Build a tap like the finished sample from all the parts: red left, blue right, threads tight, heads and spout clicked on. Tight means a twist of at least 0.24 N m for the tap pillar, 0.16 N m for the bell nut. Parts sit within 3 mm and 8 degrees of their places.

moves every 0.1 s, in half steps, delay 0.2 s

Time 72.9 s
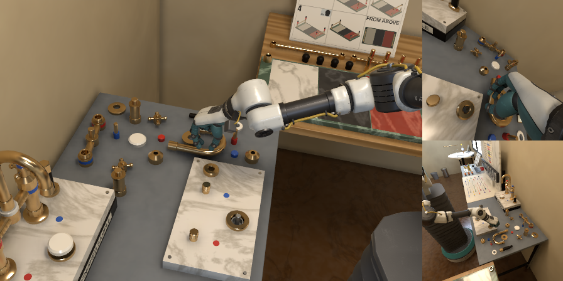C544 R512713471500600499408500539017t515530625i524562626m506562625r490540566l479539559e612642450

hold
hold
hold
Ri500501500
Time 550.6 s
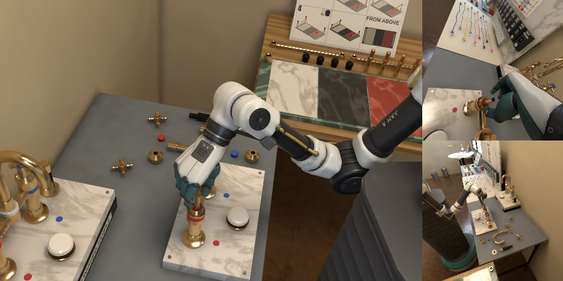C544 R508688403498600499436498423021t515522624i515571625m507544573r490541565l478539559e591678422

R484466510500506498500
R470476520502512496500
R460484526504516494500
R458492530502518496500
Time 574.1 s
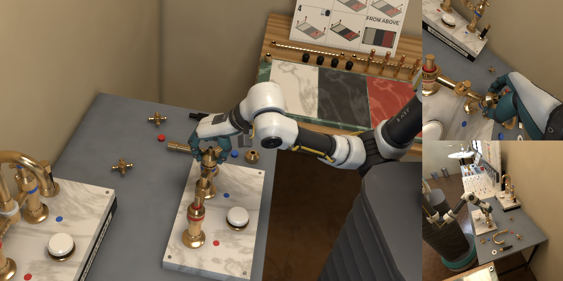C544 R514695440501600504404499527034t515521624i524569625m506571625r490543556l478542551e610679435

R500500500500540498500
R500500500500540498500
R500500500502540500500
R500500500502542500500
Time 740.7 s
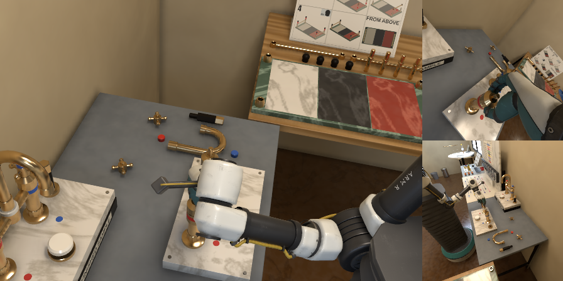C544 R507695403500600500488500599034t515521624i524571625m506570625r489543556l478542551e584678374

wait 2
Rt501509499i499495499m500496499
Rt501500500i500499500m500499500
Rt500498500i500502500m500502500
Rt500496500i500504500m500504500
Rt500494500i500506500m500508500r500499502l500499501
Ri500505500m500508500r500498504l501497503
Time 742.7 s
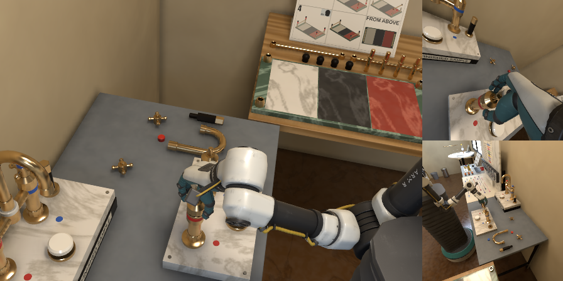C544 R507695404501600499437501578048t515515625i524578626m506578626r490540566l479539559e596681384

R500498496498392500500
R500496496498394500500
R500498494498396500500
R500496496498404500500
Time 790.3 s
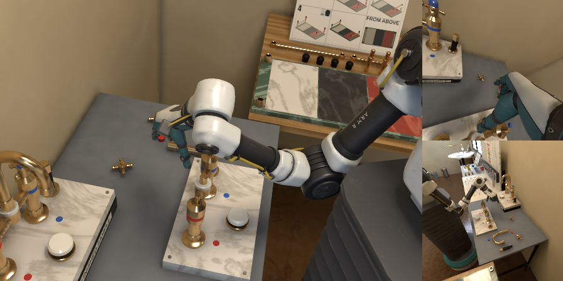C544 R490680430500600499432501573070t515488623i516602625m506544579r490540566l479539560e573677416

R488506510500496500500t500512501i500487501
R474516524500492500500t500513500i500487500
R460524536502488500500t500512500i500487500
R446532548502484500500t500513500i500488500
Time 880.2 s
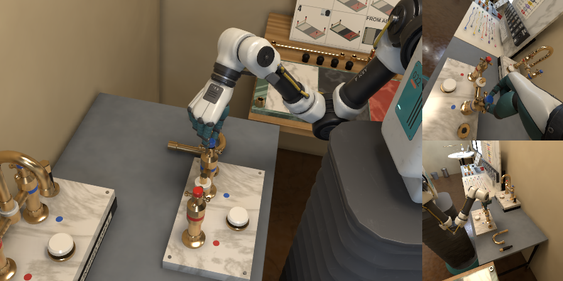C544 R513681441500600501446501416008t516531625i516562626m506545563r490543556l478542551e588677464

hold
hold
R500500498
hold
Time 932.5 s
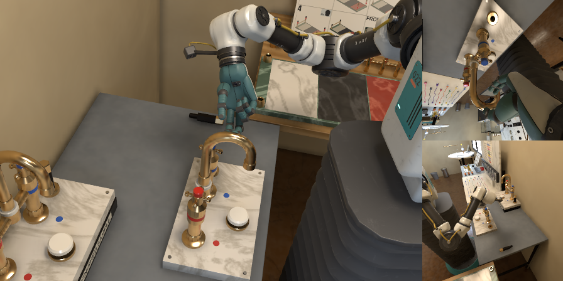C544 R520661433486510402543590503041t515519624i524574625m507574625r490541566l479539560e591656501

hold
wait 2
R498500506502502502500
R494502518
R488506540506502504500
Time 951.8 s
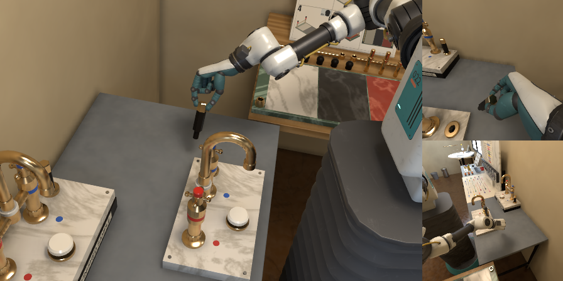C544 R509692487481588456407499538009t515530624i516564625m506544566r490542559l479540553e616629519

R506496466512474498500
R506496466514474500500
R506498466514474500500
R506496466514474500500
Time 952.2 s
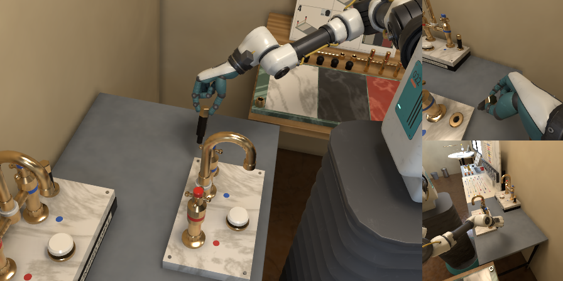C544 R511692482489591461402498522009t515530624i516564625m506544566r490542559l479540553e616632518

R506498464512472498500
R508498464512472498500
R508498460512474500500
R508496458514474500500
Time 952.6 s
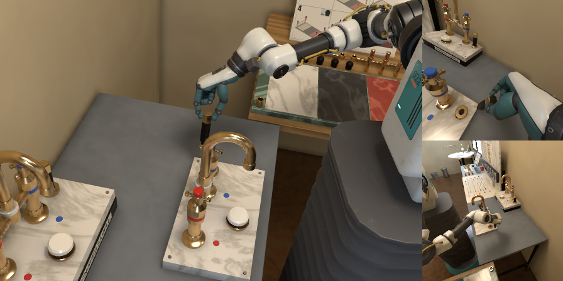C544 R512693476495594467400497505009t515530624i516564625m506544566r490542559l479540553e616640514

R508496456514474500500
R510496454514474498500
R512498452512474498500
R512500452512474500500
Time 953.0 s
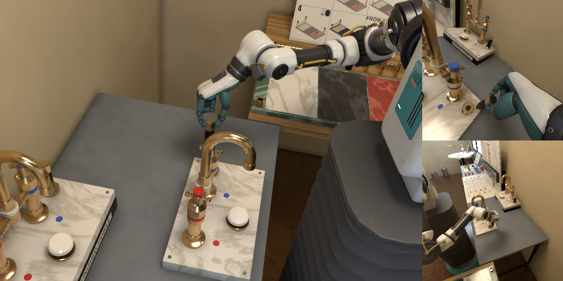C544 R515693468501597476401497485009t515530624i516564625m506544566r490542559l479540553e615651507

R510504458512476500500
R506508464510482500500
R504512476506490498500
R502512486
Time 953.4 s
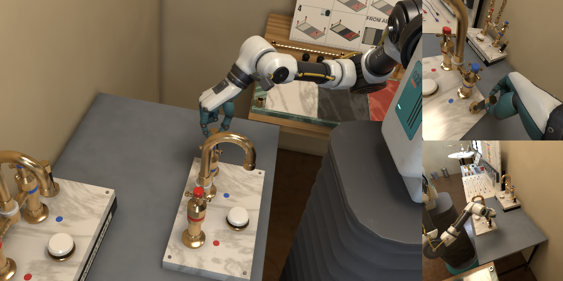C544 R517693461504599484405499470009t515530624i516564625m506544566r490542559l479540553e614664495

R502508496
R500502498
hold
hold
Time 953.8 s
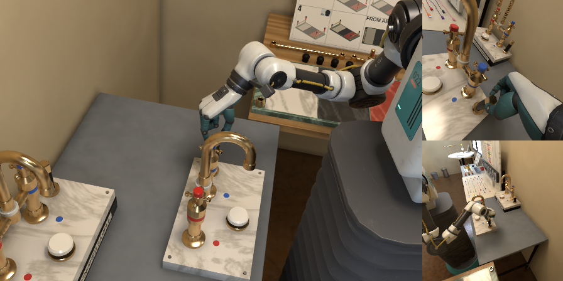C544 R518696458506599487406501466009t515530624i516564625m506544566r490542559l479540553e613669487

hold
hold
hold
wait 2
R498498498
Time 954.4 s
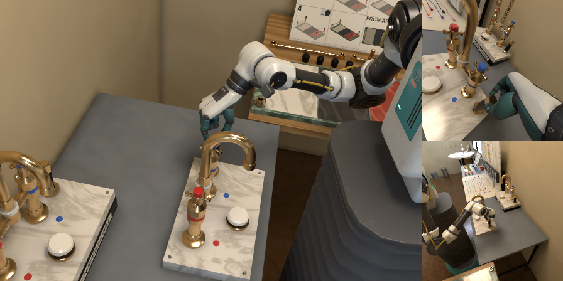C544 R518696458506599487406501466009t515530624i516564625m506544566r490542559l479540553e613669487

hold
hold
R498498496
hold
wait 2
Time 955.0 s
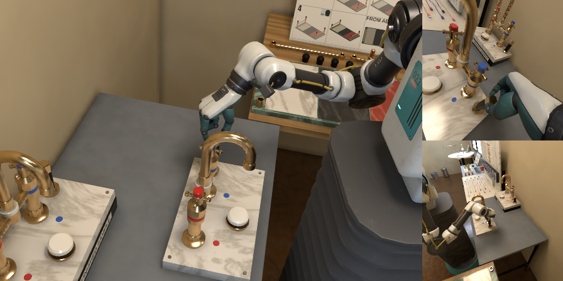C544 R518696458506599487406501466009t515530624i516564625m506544566r490542559l479540553e613669487

R498498496502500502500
R500500496
R500500496504500502500
R500502496506500502500
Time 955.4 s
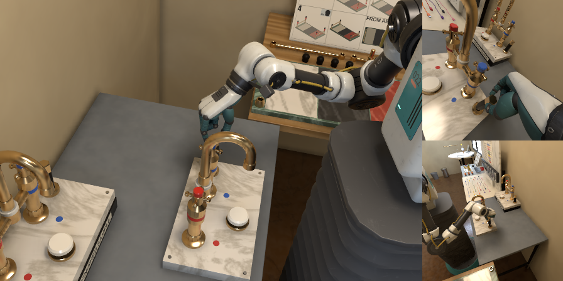C544 R517696458505599487406501466009t515530624i516564625m506544566r490542559l479540553e613670486

R500502494506500502500
R498500496506500502500
R498500496
R498500496504500502500
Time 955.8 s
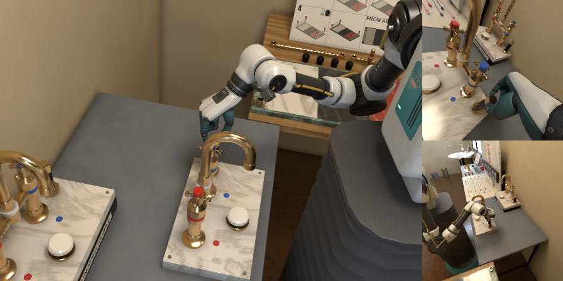C544 R518697458504599490406500466009t515530624i516564625m506544566r490542559l479540553e613672482

hold
hold
hold
hold
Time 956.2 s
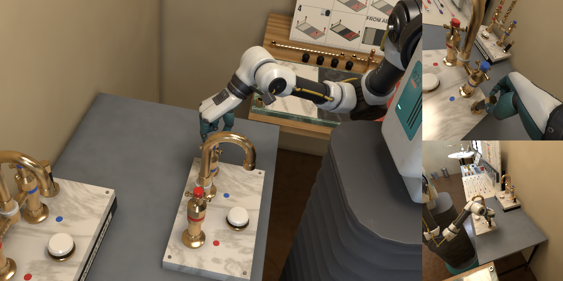C544 R517697458503600492406500466009t515530624i516564625m506544566r490542559l479540553e613674479

hold
hold
hold
hold
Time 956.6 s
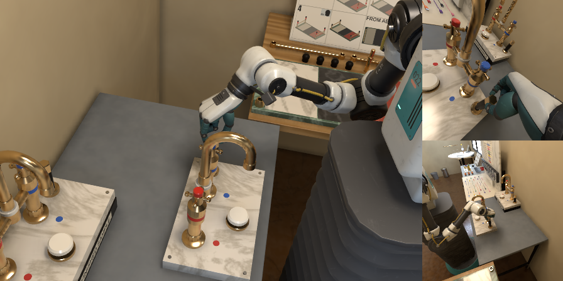C544 R517697458503600492406500466009t515530624i516564625m506544566r490542559l479540553e613674479

R500498498
R500498500
R500498502
hold
R500498500
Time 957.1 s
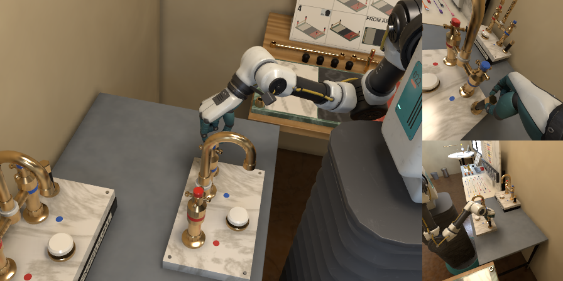C544 R517697458503600492406500466009t515530624i516564625m506544566r490542559l479540553e613673480

R500500498
R498502498
R496502498
R496502498
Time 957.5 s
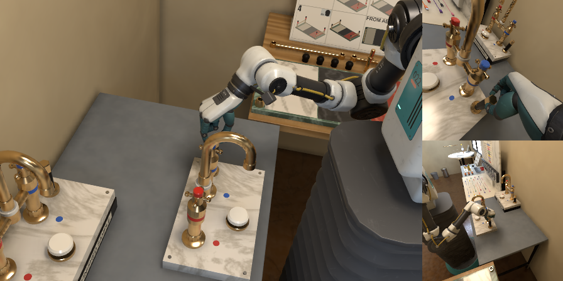C544 R517698458503600492406500466009t515530624i516564625m506544566r490542559l479540553e614673481

R498504498
R500504498
R502504498
hold
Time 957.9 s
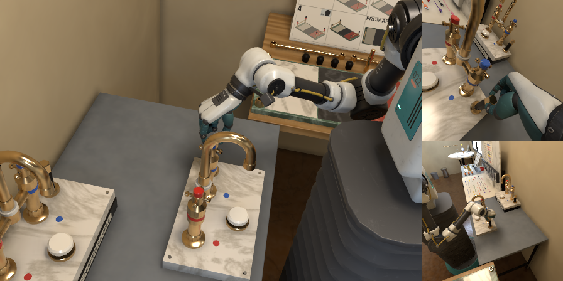C544 R517699458503600492406500466009t515530624i516564625m506544566r490542559l479540553e613673480

hold
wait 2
Rt502506499i500494499
hold
hold
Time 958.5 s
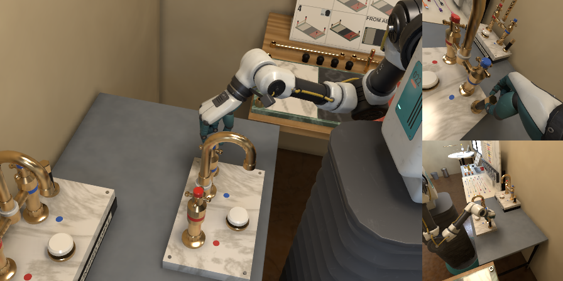C544 R517700458503600492406500466009t515530624i516564625m506544566r490542559l479540553e614673480

hold
hold
R498500496
R498504496500498500500
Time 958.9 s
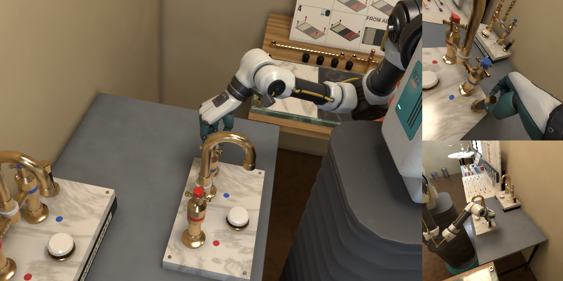C544 R517700458503600492406500466009t517530624i515564626m506544566r490542559l479540553e614673480

R500506496500496500500
R500506496500494500500t499506499
R500508496500494500500
R500510498500494500500
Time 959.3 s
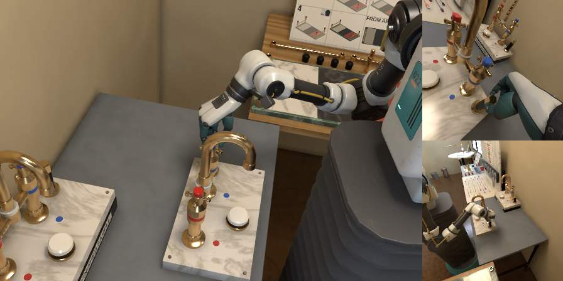C544 R517701458503600492407500464009t517530624i515564626m506544566r490542559l479540553e614674479

R502510498500494500500
R502510498
R500508496
R500506496
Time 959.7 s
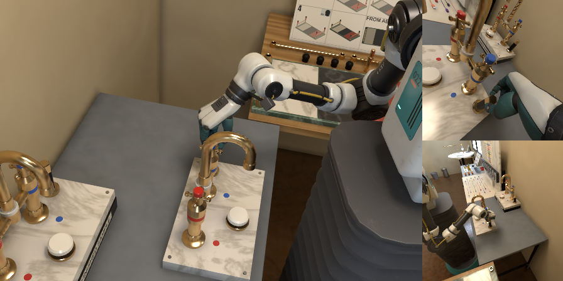C544 R518703458503600492408500460009t516530625i515564626m506544566r490542559l479540553e614673480

R500502498
R500502500
R500502500
R500502498
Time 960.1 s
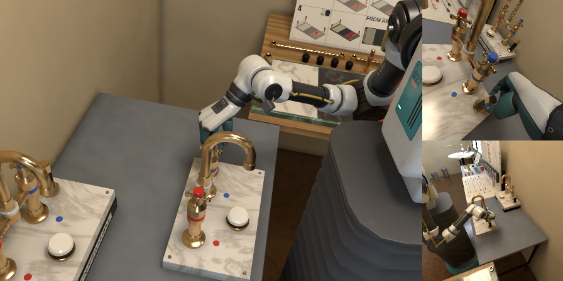C544 R518704458503600492408500460009t516530625i515564626m506544566r490542559l479540553e615674479

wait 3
Rt500503499i501497499
Rt501500500i500499500
Rt500498500i500502500
Rt500496500i500504500
Rt499489500i500510500m500500502r500500502l500500502
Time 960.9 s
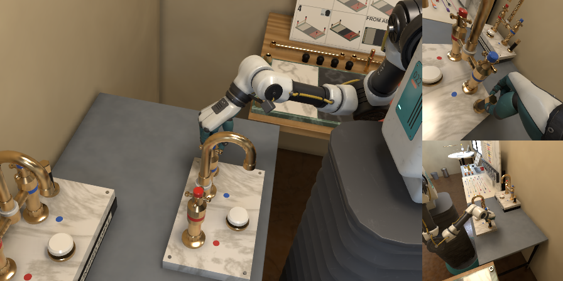C544 R518705458503600492408500460010t516529625i515565626m506544566r490542559l479540553e615674479

Rt499489500i500511500m500498504r500500503l500499504
Rt500492500i500507500m500499504r500500504
Rt500497500i500502500m500500506l500499504
Rr500500502l500500502
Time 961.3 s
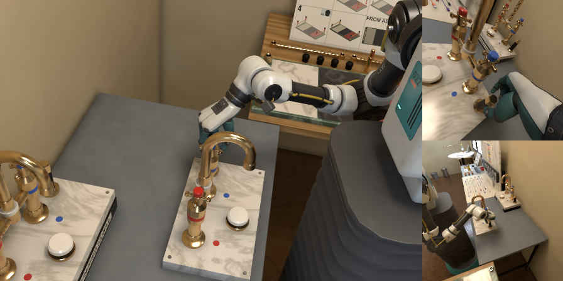C544 R518705458503600492408500460025t515519625i515575626m506543568r490541561l478540556e615674479

Rm500500504r500500502
Rl501500501
hold
R498494498r500499501
R498486498
R498472500500498500500r500499501
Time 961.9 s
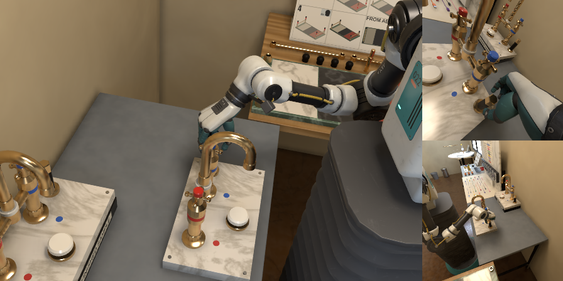C544 R518705458503600492408500460027t515518625i515576626m506543574r490541565l479539559e615674479

R496454504
R492446520500496498500
R488450542500492498500
R484460562500488498500
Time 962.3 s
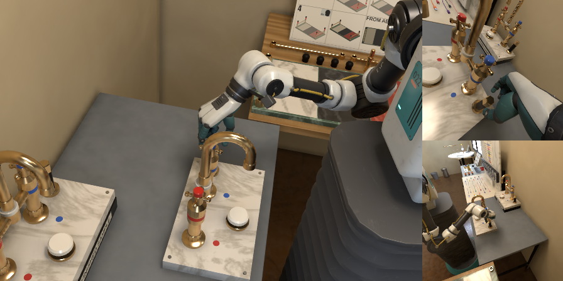C544 R517700459503600492409500459027t515518625i515576626m506543574r490540566l479539559e614672483

R482470574500484500500
R484476576500482500500
R488482576498480500500
R488482570500478500500
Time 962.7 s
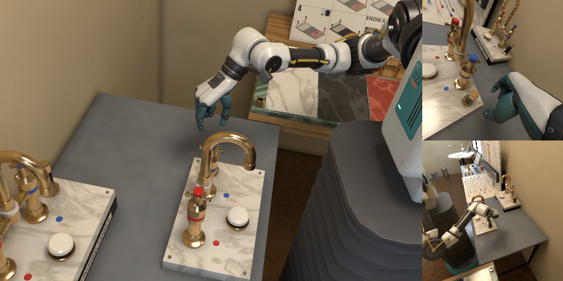C544 R515692470505600493412501452027t515518625i515576626m506543574r490540566l479539559e610652506

R486482564500480500500
R484484550500484500500
R488490534500490500500
R494494518500494500500
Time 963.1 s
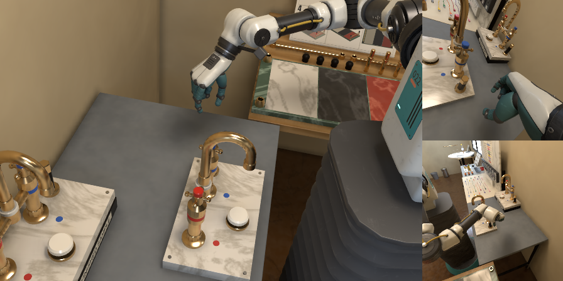C544 R513689485506600494420501440027t515518625i515576626m506543574r490540566l479539559e605629520

R498496506
hold
hold
hold
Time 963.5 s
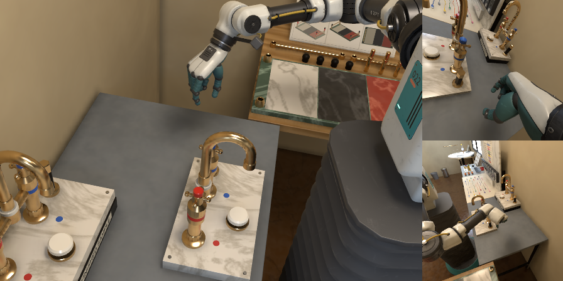C544 R511688490506600493423501436027t515518625i515576626m506543574r490540566l479539559e603627520

hold
Rt500489500i500511500
Rt500477500i500523500
Rt500474499i500525499
Rt500479498i500519498
Ri500509498
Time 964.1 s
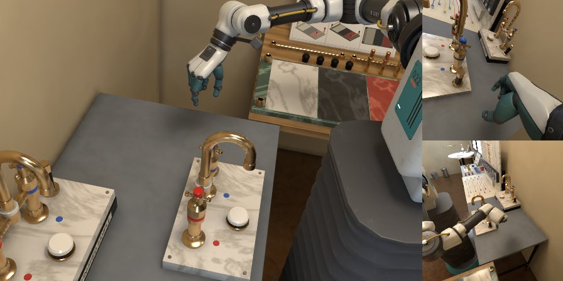C544 R511688490506600494423501436034t515513625i515581626m506543574r490540566l479539559e603628520

hold
hold
hold
hold
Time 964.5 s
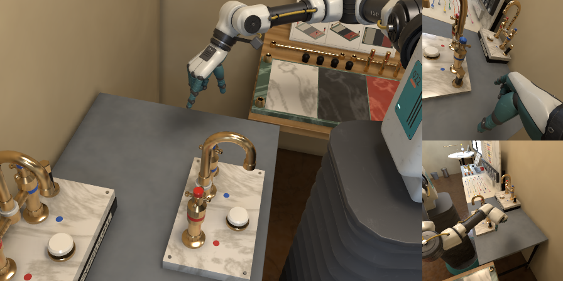C544 R511688490506600494423501436070t515488623i515604624m506543574r490540566l479539559e603628520

hold
hold
hold
hold
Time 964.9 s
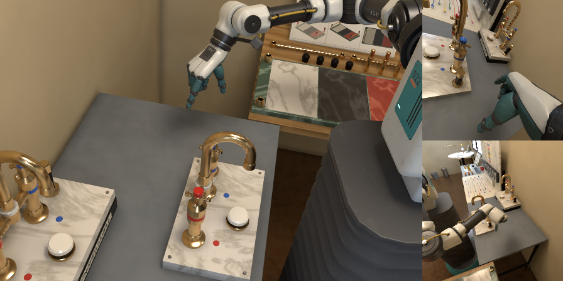C544 R511688490506600494423501436072t515488623i515605624m506543574r490540566l479539559e603628520

hold
hold
hold
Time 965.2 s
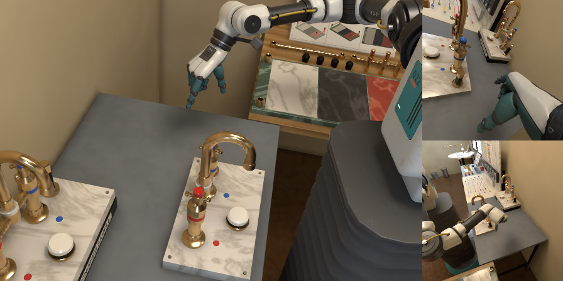C544 R511688490506600494423501436072t515488623i515605624m506543574r490540566l479539559e603628520

hold
hold
hold
hold
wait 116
done
